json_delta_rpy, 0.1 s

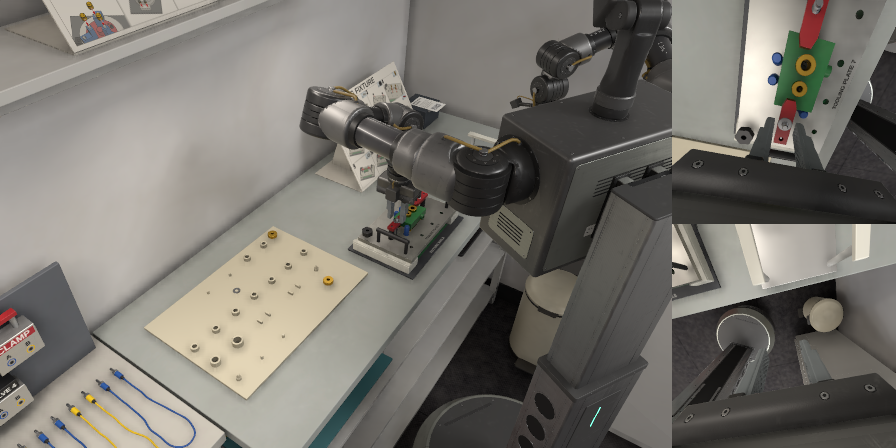R 428 -252 200, 0 0 -100, 50 -87 0, 44. L 445 179 111, 0 0 -100, -87 -50 0, 27. Base. Camera -552 832 1043, 70 -33 -63, -43 -90 0

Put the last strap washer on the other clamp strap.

{"left": {"position": {"x": 0.2, "y": 12.0, "z": 3.2}, "rotation": {"roll": 0.0, "pitch": 0.0, "yaw": 0.5}, "grip": 0.29}}
